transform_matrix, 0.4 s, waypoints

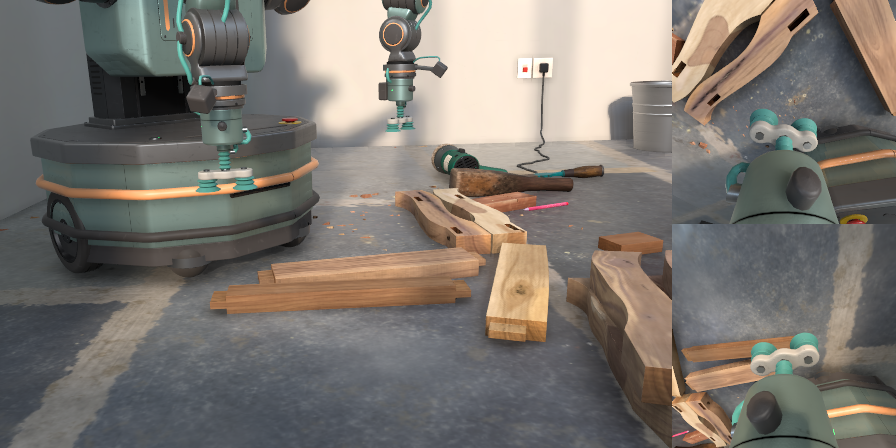R 480 -225 218, 0 0 -100, -56 -83 0, 40. L 326 323 233, 0 0 -100, 0 -100 0, 40. Camera 1143 -680 378, -69 68 -26, 71 71 -3
right matrix: 0.830 -0.557 0.002 0.480 -0.557 -0.830 0.003 -0.225 0.000 -0.003 -1.000 0.218; gripper: 0.040
left matrix: 1.000 0.000 0.000 0.326 0.000 -1.000 0.000 0.323 0.000 0.000 -1.000 0.233; gripper: 0.040

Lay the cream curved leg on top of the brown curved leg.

right matrix: 0.830 -0.558 0.000 0.481 -0.558 -0.830 -0.001 -0.230 0.000 0.001 -1.000 0.220
left matrix: 1.000 0.004 0.000 0.326 0.004 -1.000 0.000 0.323 0.000 0.000 -1.000 0.232
